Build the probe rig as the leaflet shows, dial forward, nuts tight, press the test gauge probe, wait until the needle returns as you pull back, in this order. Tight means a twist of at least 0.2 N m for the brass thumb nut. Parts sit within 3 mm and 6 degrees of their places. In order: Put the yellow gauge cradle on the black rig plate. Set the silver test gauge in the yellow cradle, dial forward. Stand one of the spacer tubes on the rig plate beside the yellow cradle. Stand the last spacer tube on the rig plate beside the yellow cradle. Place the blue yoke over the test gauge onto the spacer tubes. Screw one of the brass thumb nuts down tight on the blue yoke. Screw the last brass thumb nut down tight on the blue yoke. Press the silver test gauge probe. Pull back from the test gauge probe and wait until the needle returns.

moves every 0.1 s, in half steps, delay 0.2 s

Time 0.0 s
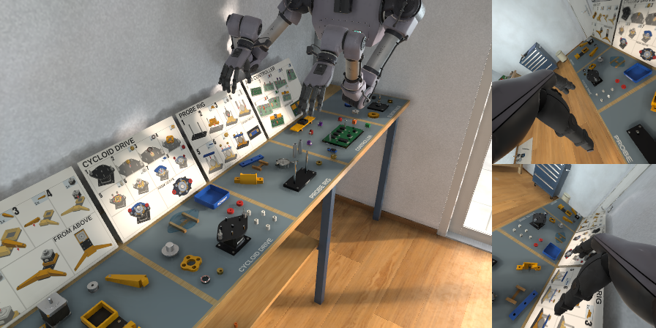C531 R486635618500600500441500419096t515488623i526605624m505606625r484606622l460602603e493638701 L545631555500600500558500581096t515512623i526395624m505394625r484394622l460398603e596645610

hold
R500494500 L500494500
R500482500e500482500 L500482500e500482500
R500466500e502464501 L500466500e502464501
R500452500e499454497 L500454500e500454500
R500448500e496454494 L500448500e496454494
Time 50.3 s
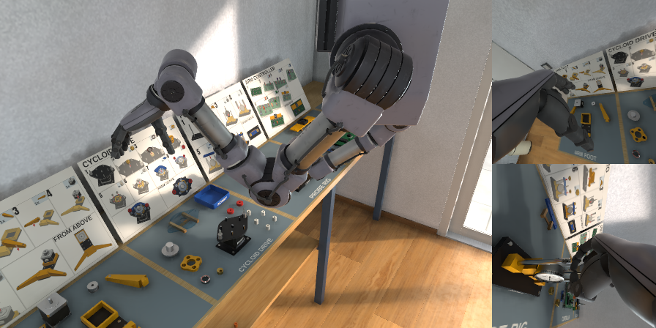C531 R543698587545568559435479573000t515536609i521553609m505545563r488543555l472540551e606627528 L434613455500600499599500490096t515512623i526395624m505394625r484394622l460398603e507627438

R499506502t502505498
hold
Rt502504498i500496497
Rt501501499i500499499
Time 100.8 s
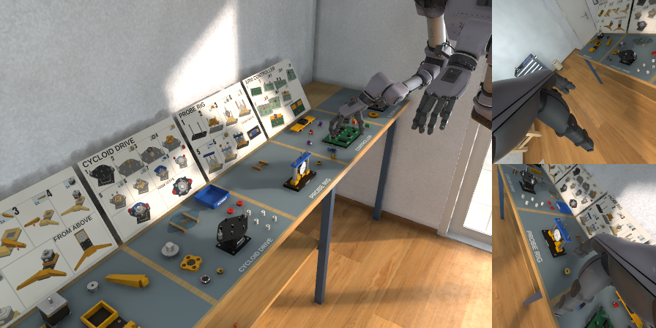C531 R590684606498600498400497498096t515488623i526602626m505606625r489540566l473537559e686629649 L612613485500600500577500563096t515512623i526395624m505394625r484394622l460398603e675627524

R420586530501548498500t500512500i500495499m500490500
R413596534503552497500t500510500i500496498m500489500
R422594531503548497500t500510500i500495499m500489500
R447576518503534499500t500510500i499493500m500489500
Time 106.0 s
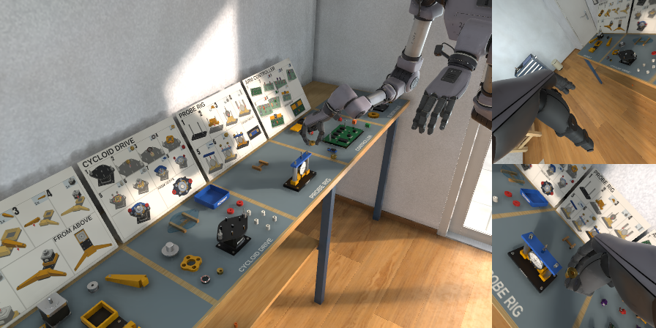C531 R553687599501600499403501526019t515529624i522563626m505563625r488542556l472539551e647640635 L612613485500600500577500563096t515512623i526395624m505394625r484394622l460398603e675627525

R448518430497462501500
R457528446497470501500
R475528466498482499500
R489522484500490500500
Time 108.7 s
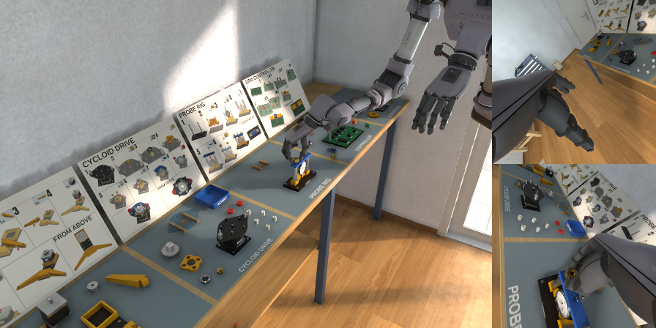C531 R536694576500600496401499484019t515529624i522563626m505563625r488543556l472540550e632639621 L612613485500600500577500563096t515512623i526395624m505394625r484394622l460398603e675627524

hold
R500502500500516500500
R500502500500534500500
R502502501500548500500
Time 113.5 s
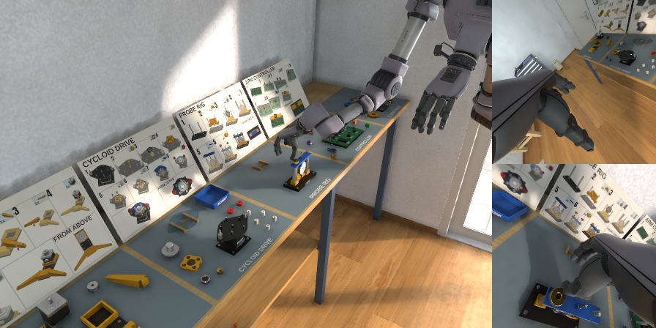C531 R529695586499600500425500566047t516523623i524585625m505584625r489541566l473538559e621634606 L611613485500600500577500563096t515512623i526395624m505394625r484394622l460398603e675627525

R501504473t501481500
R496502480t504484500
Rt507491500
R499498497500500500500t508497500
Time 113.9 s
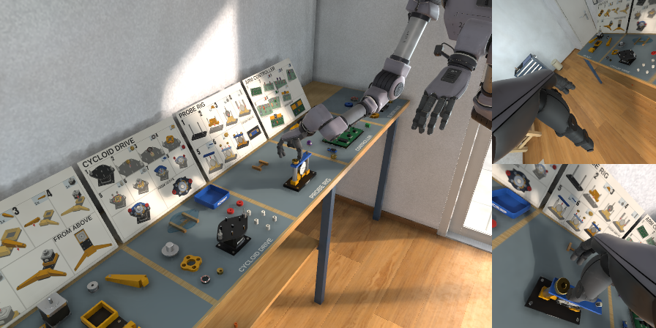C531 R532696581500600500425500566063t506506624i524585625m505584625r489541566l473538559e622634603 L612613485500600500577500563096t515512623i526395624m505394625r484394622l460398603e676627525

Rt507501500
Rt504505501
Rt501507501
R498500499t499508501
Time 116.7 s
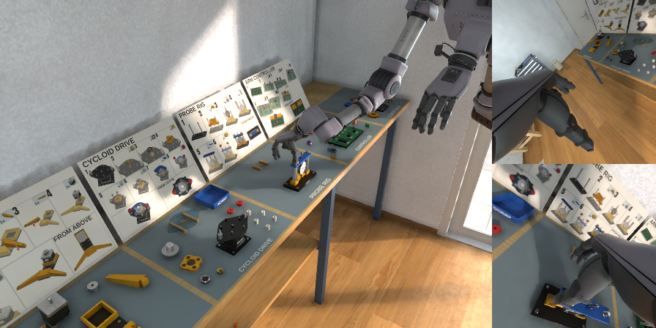C531 R526696581500600499425501566069t521501624i524585625m505584625r489541566l473538559e617632602 L612613484500600500577500563096t515512623i526395624m505394625r484394622l460398603e675627524

R513502525t495510500
R520502522t492508500
R525504515t488504500
R528506503t487496500
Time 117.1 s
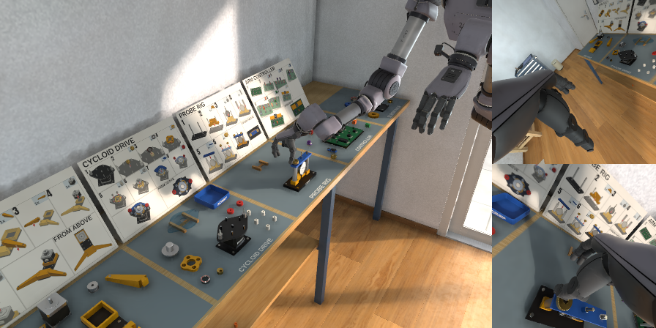C531 R527696584499600499425500567056t528514624i524585625m505584625r489541566l473538559e618633604 L611612484500600500577500563096t515512623i526395624m505394625r484394622l460398603e675627524

R525506487t487491500
R520506479t490487500
R508506475t494483501
R498504474t499484500
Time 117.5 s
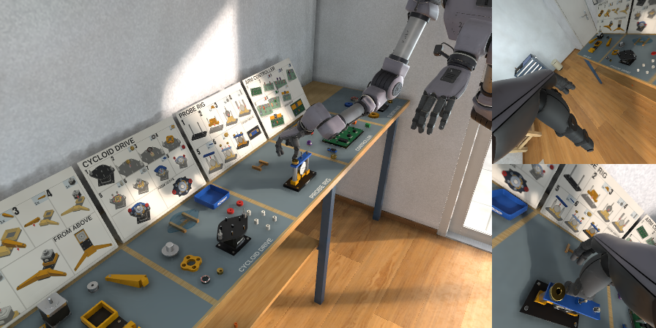C531 R531696584500600500425500566049t508520623i524585625m505584625r489541566l473538559e622635605 L611613485500600500577500563096t515512623i526395624m505394625r484394622l460398603e675627525

R488500479t502488500
R482498485t504494500
R479498495t507499501
R480498504t509503501
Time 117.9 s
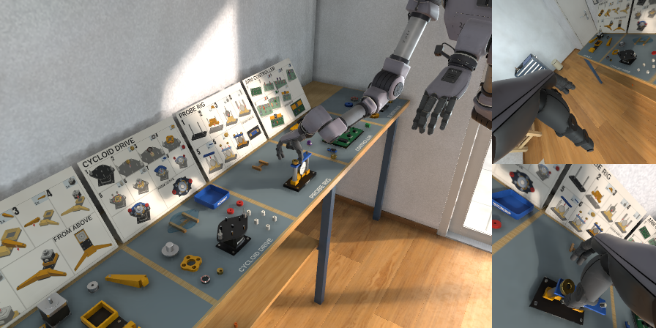C531 R530697580500600500424500565067t505502623i524585625m505584625r489541566l473538559e621633602 L612613485500600500577500563096t515512623i526395624m505394625r484394622l460398603e676627525

R479498512t510507501
R482500521t508510501
R493498527t504513501
R501500528t499514500
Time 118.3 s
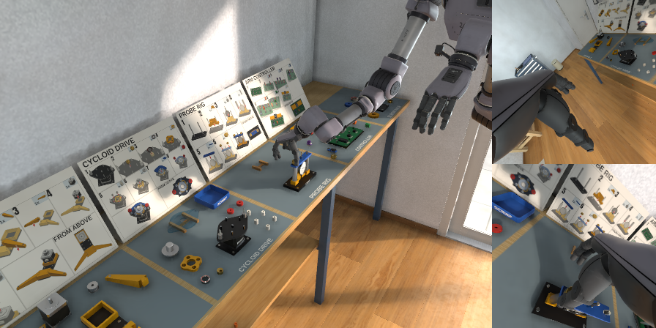C531 R527697580500600499425501566071t517498624i524585625m505584625r489541566l473538559e618632601 L612613484500600500577500563096t515512623i526395624m505394625r484394622l460398603e676627524

R505502523t497514500
Rt491511500
Rt488508500
Rt488502500
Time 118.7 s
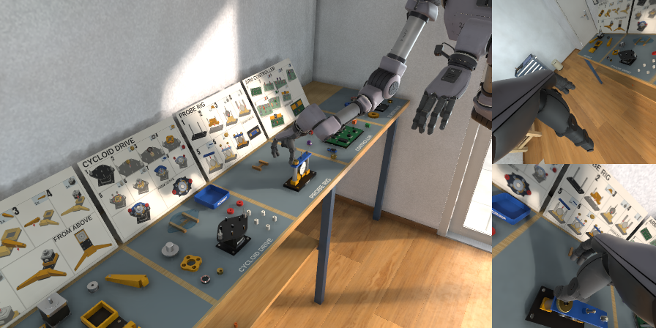C531 R526696584499600499425500566056t525513624i524585625m505584625r489541566l473538559e618632604 L611613485500600500577500563096t515512623i526395624m505394625r484394622l460398603e675627524

Rt492497500
R503500499t495494500
R499494502t496492500
R499486504500496500500t499500500i500499500m500498500
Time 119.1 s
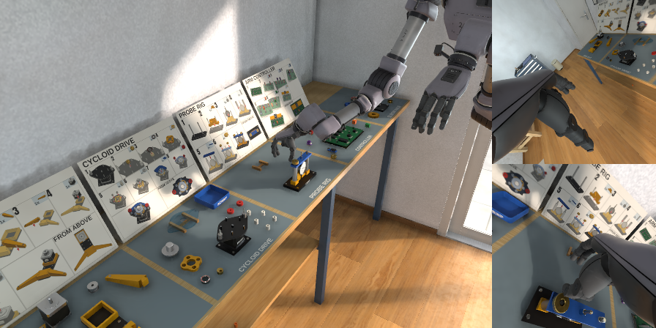C531 R526696585500600500425500566051t514518624i524585625m505584625r489541566l473538559e618632604 L611613485500600500577500563096t515512623i526395624m505394625r484394622l460398603e675627525

R502482501500486500500t502504500i500495500m500495500
R508482494500470500500t503504500i499492500m500492500
R518490483500446500500t502503500m500495500
R530498474500428500500i500495500m500495500
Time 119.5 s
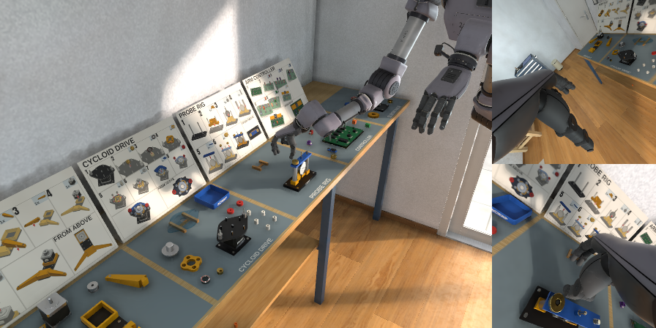C531 R527693584500600500417500556046t514519624i523580626m505579625r489541566l473538559e620634607 L612613485500600500577500563096t515512623i526395624m505394625r484394622l460398603e675627524

R535502470500422500500t501502500i500498500m500498500
R533502471500422500500t501512498i500494499m500494498r500500498l500500499
R527504477497438501500t500500501i500498500m500498500r500499500l500500501
R518508485497460501500t500505499i500495499m500496499r500500499l500500499
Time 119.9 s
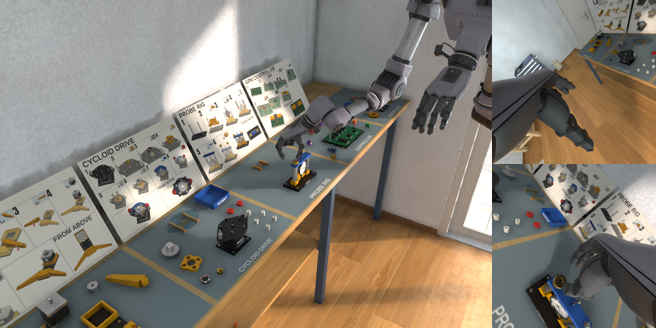C531 R534693578500600501400500503036t515523624i523574625m505574625r489541565l473538559e630638616 L612613485500600500577500563096t515512623i526395624m505394625r484394622l460398603e675627524

R509516492498478499500t500494501i500501500m500501501r500500501l500500501
R501520496
R500512500
Rt500502500i500499500m500498500
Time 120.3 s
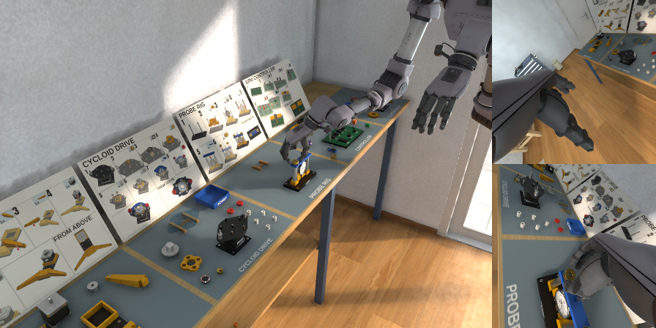C531 R536695576500600500401500484034t515523624i523572625m505572625r489540565l473538559e632639619 L612613485500600500577500563096t515512623i526395624m505394625r484394622l460398603e675627524

Rt500506500i500496500m500495500
Rm500495500
Rt500505500i500496500m500495500
Rt500504500i500496500m500495500
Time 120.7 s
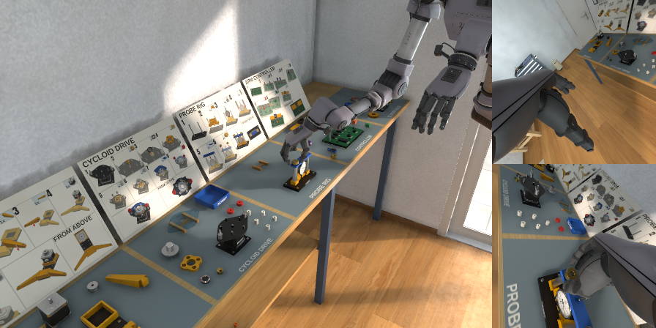C531 R536696576500600499401500484030t515525624i523570625m505569625r489540566l473538560e632639619 L612613485500600500577500563096t515512623i526395624m505394625r484394622l460398603e675627525

Rt500504500m500495500
Rt500499500i500496500m500495500
Rm500497500
Ri500496500m500500499
Ri500496500
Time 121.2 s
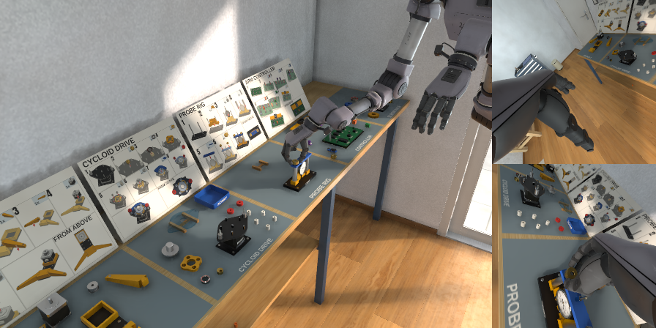C531 R536696576500600499401500484022t515526625i522564625m505563626r489540566l473538560e632639619 L612613485500600500577500563096t515512623i526395624m505394625r484394622l460398603e675627525

Rt500503499i500501500m500498499
Rt501517495i500494498m500491497r500500499l500500499
Rt502529490i499488495m500486494r500500497l500500497
R500500500500502500500t503528490i499486495m500486494
R498500499500518500500m500486494r500500497l500500497
R498500499500536500500t503528489r500500497l500500498
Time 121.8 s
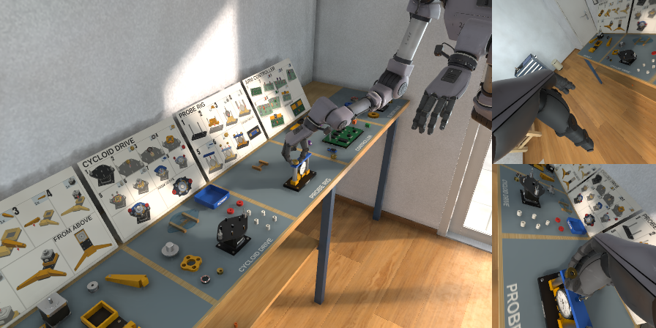C531 R536696576500600499401500484018t515529624i522563625m505562625r489540564l473538558e632639619 L612613485500600500577500563096t515512623i526395624m505394625r484394622l460398603e675627525

R500500500500542500500t503529489i499487495m500486494l500500498
R500500500502542501500t504532486i499485494m500484492r500500497l500500498
R500500500502542501500t505533486l500501498
R500500500500542500500t505533485i499484494m500483492r500501497l500501498
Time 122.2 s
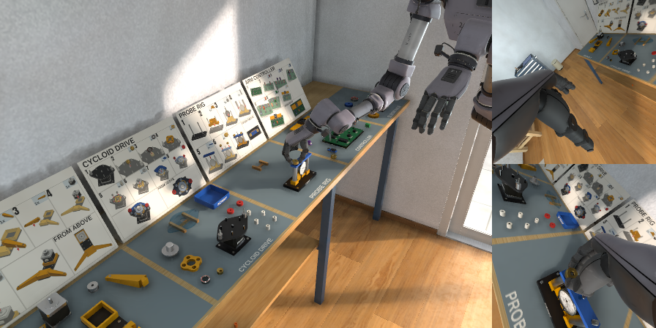C531 R536696576500600499400500506017t514529624i522562625m505561625r489540561l473538555e632639614 L612613485500600500577500563096t515512623i526395624m505394625r484394622l460398603e675627525

R500500500500544500500t506534485l500501498
R500500500500544500500r500501498l500501498
R498500499501542498500t506535484i499483494m500482491r500501499
R500500500501542498500t506536483i499483493r500501499l500501499
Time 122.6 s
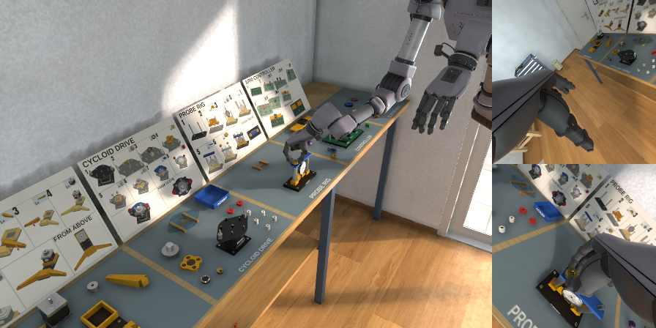C531 R536696576500600499408500538017t514530624i522562624m505561625r488541557l473539552e630637607 L612613485500600500577500563096t515512623i526395624m505394625r484394622l460398603e675627525

R500500500500542500500t506537482i499482493m500481490r500501499
R500500500500542500500
R500500500500542500500t506536483
R500500500501542498500
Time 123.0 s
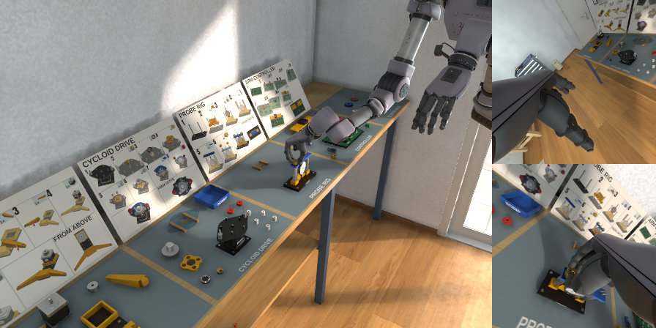C531 R536696576500600499425500566017t514530624i522562625m505561625r488542556l472540551e625635600 L612613485500600500577500563096t515512623i526395624m505394625r484394622l460398603e675627525

R500500500501542498500
R500500500500544500500
R500500500500542500500
R500500500501538498500
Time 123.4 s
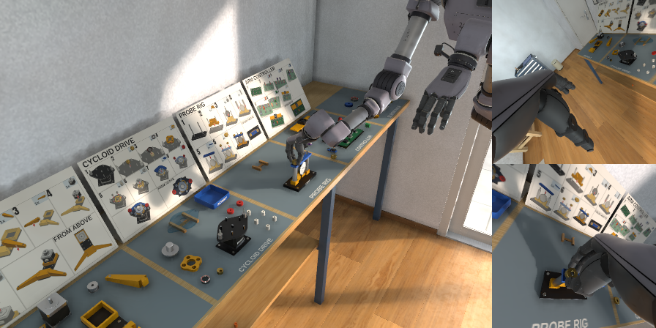C531 R536696576500600499454500589016t514530624i522562625m505561625r488543556l472540551e617628592 L612613485500600500577500563096t515512623i526395624m505394625r484394622l460398603e675627525

R500500500501524498500
hold
R500500500500502500500
hold
